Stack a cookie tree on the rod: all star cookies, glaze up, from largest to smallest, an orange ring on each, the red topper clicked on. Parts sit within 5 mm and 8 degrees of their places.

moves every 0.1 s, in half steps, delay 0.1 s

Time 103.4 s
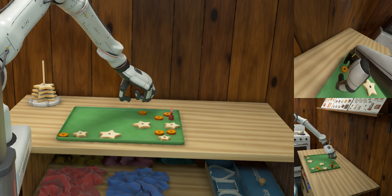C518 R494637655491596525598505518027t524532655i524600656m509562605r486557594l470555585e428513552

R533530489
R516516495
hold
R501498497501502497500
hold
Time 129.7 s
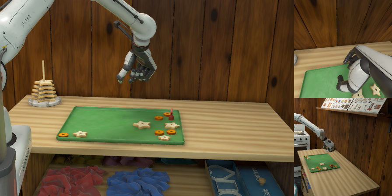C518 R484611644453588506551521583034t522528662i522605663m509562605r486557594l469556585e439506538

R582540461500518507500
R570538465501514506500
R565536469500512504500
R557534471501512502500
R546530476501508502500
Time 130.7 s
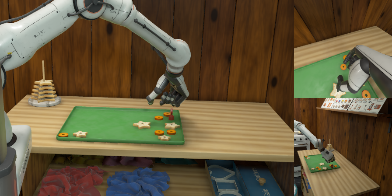C518 R513628631447583515562526574034t522528662i522605663m509562605r486557594l469556585e456521536

hold
R497498499500502500500
R496498498t500497504i499503505
R494504494t500494511i499508515
R493514493t496490513i500510513
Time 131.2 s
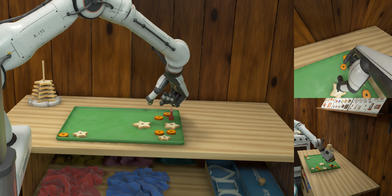C518 R513628631447583516563526573037t522526664i521608667m509562605r486557594l469556585e456521536

R491520489t497492509
R491522489t499496504i500503501
R492522491t501498502
R493520493
R495518496t502499500
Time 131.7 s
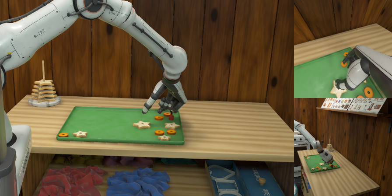C518 R511635629447583516563526573052t520517677i521617678m509562605r486557594l469556585e456521536

R494514499
R485508502
R474500504
R469498507
R468498509
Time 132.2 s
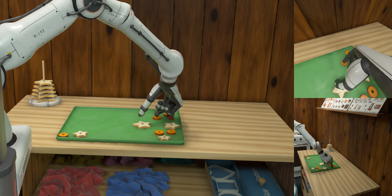C518 R507637630447583516563526573052t521516677i521617678m509562605r486557594l469556585e456521537

R468498509i500500501
R467498507
R469498507
R473496505
R483484503
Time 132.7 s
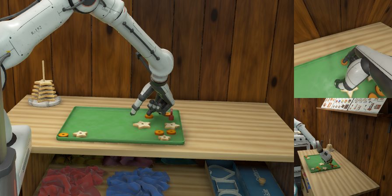C518 R499637632447584516563526573052t521516677i521617678m509562605r486557594l469556585e452517538

R493472500
R499466498
R498472497
R499482498
R499494498
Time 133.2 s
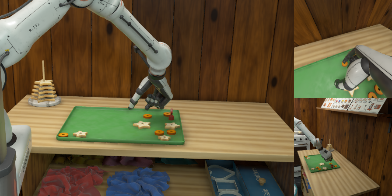C518 R498631633447584516563526573052t521516677i521617679m509562605r486557594l469556585e449513537

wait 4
R497496499
hold
hold
hold
R500500500501496497500t500504499i500495498
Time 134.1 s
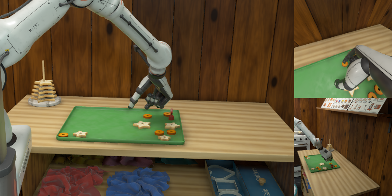C518 R498631633447583516563526573052t521516677i521617679m509562605r486557594l469556585e449513537

R501504502500492493500t500508493i500490488
R503508508499486491500t501512484i501488482
R506510513500480488500i502490482
R508512516502474485500t500502492i501497491
R508516516503472482500t501504492i500500498
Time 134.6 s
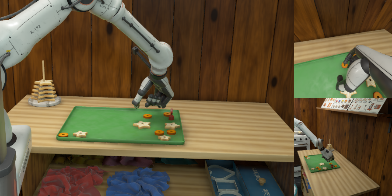C518 R499633635452588509555521581031t523529661i523601658m509562605r486557594l469556585e450516538

R509516518503472482500t501503495i500500499
R509516518504470481500
R509516518506470480500t500501499
R509518518506472480500t500501499
R510516515505474482500
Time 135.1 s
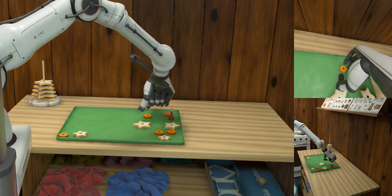C518 R503639640468595501533511594028t523532656i523601657m509562605r486557594l469556585e452524543

R508512514506478487500
R505508508506486491500
R500504504506492494500
R501500502
hold
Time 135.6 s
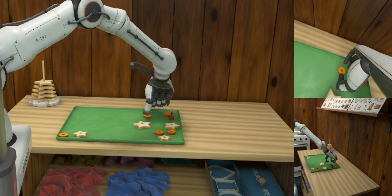C518 R505642643477597500518504598027t523533655i523601657m509562605r486557594l469556585e454529545

R499498498500500500500
hold
hold
R498508497
R497520495
R497526495
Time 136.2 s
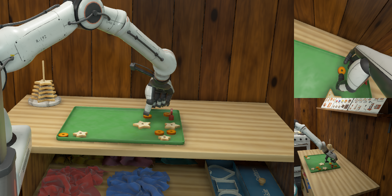C518 R505644643477597500518504598027t523533655i523601657m509562605r486557594l469556585e454530545

R499520498
R499508498
R499500498
hold
hold
Rt501508500i501495501
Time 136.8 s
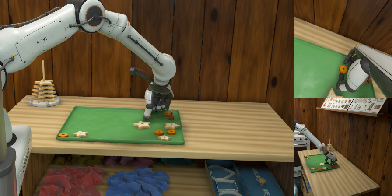C518 R505648643477597500518504598027t523533655i523600656m509562605r486557594l469556585e455532546

Rt501513500i501489501
R498500497t501512499i501488500
Rt500508499i501489500
Rt500496499i500499499r500500499
Rt500499497i501497497m500500497r500501497l501500497
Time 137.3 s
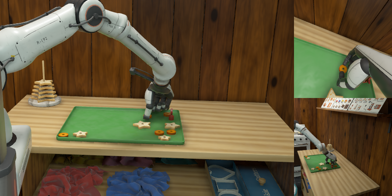C518 R505647643477597501518504598014t524542656i524591658m509562605r486557594l469556585e454532546

Rt501502497i501496497m500499495r500500496l501501496
R499500498t500502499i500498499r500500496
Rt501505500i501496500m500500495r500500496l501501496
Rm500500495r500500496
Rr500501496l500501497
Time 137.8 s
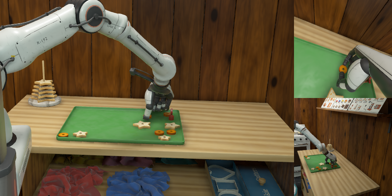C518 R505648643477597500518504598015t524540654i525590656m509561598r486557588l470557579e455532546

Ri500496499m500501496r500501496l500501497
R497496499
R497492499t500505498m500501498r499501498l500500498
R499482498t501506498i501494498m500501499r499502498l500500499
R499468498
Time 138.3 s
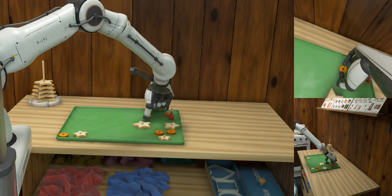C518 R505647643477597500518504598015t524540655i525590656m509563593r486558583l469558575e454532546

R493460500t501507498i501493498m500501498r500502498l500501499
R483460503
R464460511500496500500t501508497m500500497r500501498l500501498
R443458519498494501500
R421452528497494499500
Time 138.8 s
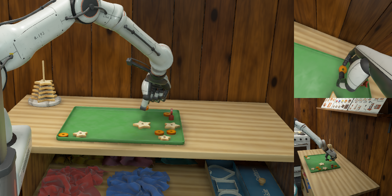C518 R500637645477597500517504599015t524540655i525589657m509564590r486561581l469559573e451525545

R409450531497492499500
R403450533498492501500
R401454534498492501500
R399454538498492501500
R397454536498492501500
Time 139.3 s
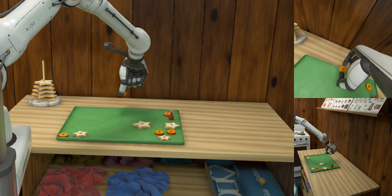C518 R475625654478597497510505599015t524540655i525589657m509563590r486561580l469559573e439514546

R399454535498492501500
R401456534498492501500
R400456537498492501500
R397458536498490501500
R397458536498490501500
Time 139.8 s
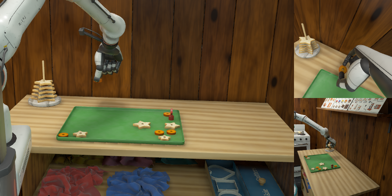C518 R448614664478597494503507600015t524540655i525589657m509563590r486561580l469559573e426507548

R401460534498492501500
R399460535498494501500
R399460538498494501500
R397462536498492501500
R397464536499492503500
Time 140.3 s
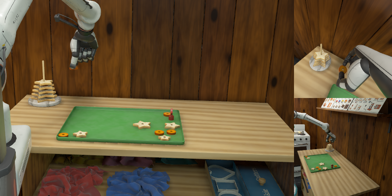C518 R421603674479597490496510599015t524540655i525589657m509563590r486561580l469559573e415506552

R397466536501492502500
R397472539500494500500
R407480532500496500500
R419488529501496502500
R442496520
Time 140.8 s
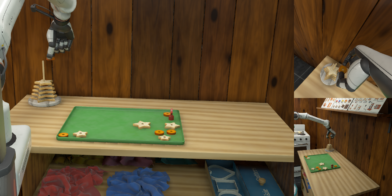C518 R394597684479597487490511599015t525540655i525589657m509563590r486561580l469559573e405510557

R464502513
R480502506
hold
R499498498
hold
hold
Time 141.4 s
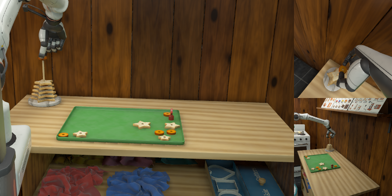C518 R386597686479597488489510599015t524540655i525589657m509563590r486561580l469559573e401513560

hold
hold
hold
R503498498
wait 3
R501504497
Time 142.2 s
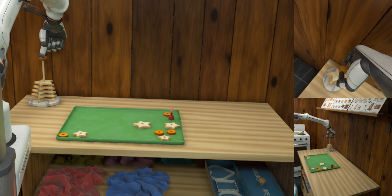C518 R387597687479597488489510599015t524540655i525589657m509563590r486561580l469559573e401513560

R501510497
R501516497
R499520498
R501534497
R501546497
